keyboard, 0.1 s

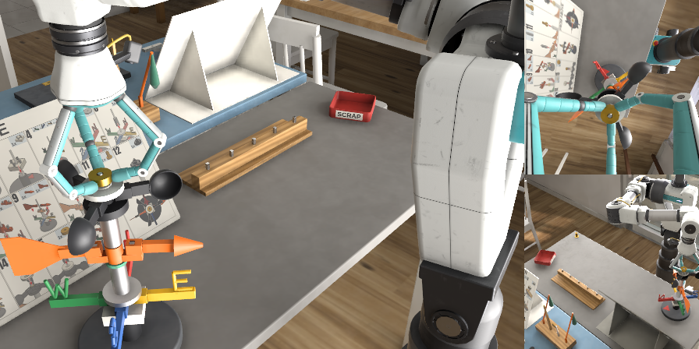R -202 442 616, -1 100 -1, 52 0 -86, 21, tips 0 -17 166, 12 5 165, -18 10 168. Base. Camera 1462, 0 55 83, 100 0 0

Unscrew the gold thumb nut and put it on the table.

> w1 q12 x15 index -1 1 -1
